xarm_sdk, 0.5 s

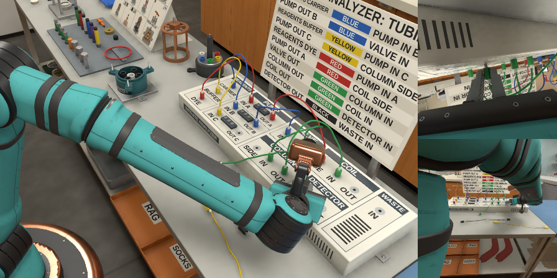R 672 -497 83, 81 38 -45, -42 91 0, 14. Camera 105 -849 769, 48 59 -65, 78 -63 0
arm.set_servo_cartesian([672.0, -497.1, 83.3, 179.5, 62.9, -155.4])
arm.set_gripper_position(104)

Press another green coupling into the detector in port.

arm.set_servo_cartesian([672.7, -497.9, 71.4, 179.7, 62.7, -155.4])
arm.set_gripper_position(0)
